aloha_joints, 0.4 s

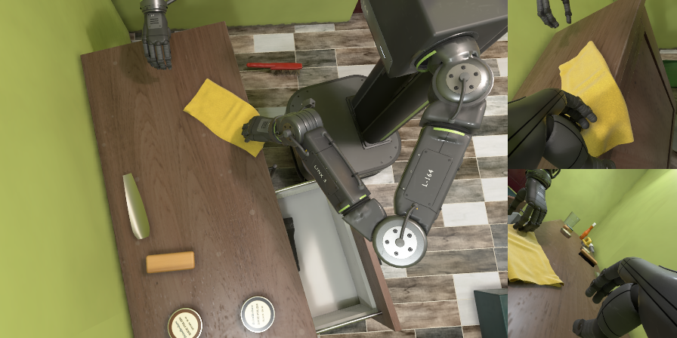R joints 99 32 -136 64 -159 -53 -114, 607 -126 867, 8 48 -88, 15 86 48, 30, tips 13 18 105, 17 61 105, 4 60 105, -11 61 102, -23 63 92. L joints 68 57 -88 131 49 -60 43, 414 116 815, -6 4 -100, -79 61 7, 49, tips 12 -8 104, 18 -70 105, 3 -70 105, -11 -71 102, -23 -73 92. Torso joints 639. Camera 528 391 1719, -7 -21 -98, -96 27 1
[1.194, 0.986, -1.529, 2.282, 0.854, -1.051, 0.756, 0.61, 0.012, -0.008, 0.104, 0.018, -0.070, 0.105, 0.003, -0.070, 0.105, -0.011, -0.071, 0.102, -0.023, -0.073, 0.092, 1.724, 0.565, -2.377, 1.113, -2.773, -0.927, -1.982, 0.37, 0.013, 0.018, 0.105, 0.017, 0.061, 0.105, 0.004, 0.060, 0.105, -0.011, 0.061, 0.102, -0.023, 0.063, 0.092, 0.639]

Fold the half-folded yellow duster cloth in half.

[1.105, 1.088, -1.508, 2.366, 0.641, -0.913, 0.830, 0.52, 0.013, -0.015, 0.104, 0.018, -0.066, 0.105, 0.003, -0.068, 0.105, -0.011, -0.064, 0.102, -0.023, -0.066, 0.092, 1.725, 0.566, -2.377, 1.114, -2.773, -0.926, -1.982, 0.37, 0.013, 0.018, 0.105, 0.017, 0.061, 0.105, 0.004, 0.060, 0.105, -0.011, 0.061, 0.102, -0.023, 0.063, 0.092, 0.639]
